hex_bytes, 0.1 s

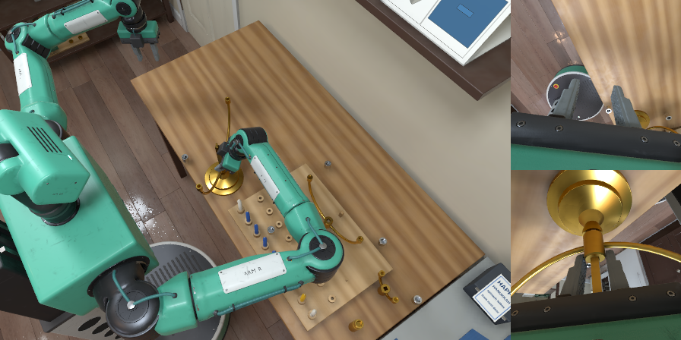R -146 1042 592, -52 85 13, -22 1 -97, 27. L -371 862 889, 0 100 0, 100 0 -2, 44. Base. Camera 1146, -3 88 48, 100 3 0

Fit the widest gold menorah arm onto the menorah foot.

8008008008008008009D57FB7FE7FD80080080099C800800800
